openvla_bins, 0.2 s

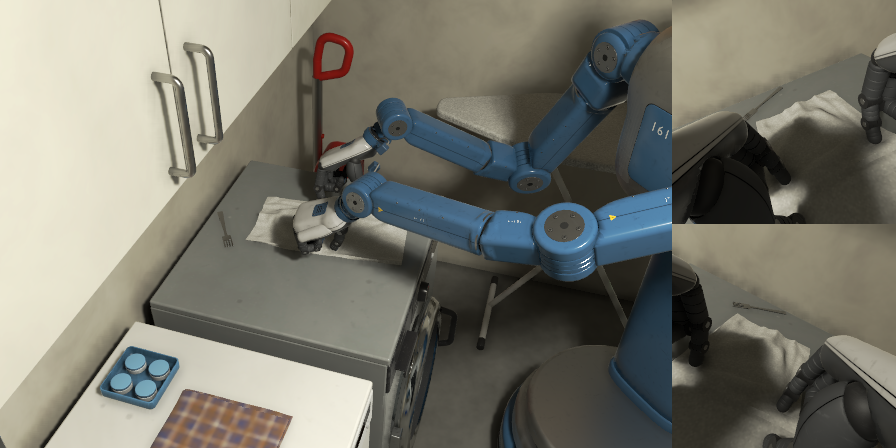R 2 -51 1896, -7 90 43, -97 -15 17, 15, tips 22 41 176, 23 94 177, 8 61 104, -14 57 93, -30 56 83. L -33 46 1780, 7 58 81, 97 14 -18, 21, tips 21 -38 176, 24 -99 178, 6 -61 104, -15 -57 94, -31 -55 85. Camera 2044, 0 -77 -64

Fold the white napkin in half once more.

128 128 128 128 128 128 0 129 133 126 128 121 126 129 128 126 128 128 127 128 128 126 128 128 128 128 128 128 37 128 128 128 128 129 128 128 128 128 128 128 128 128 128 128
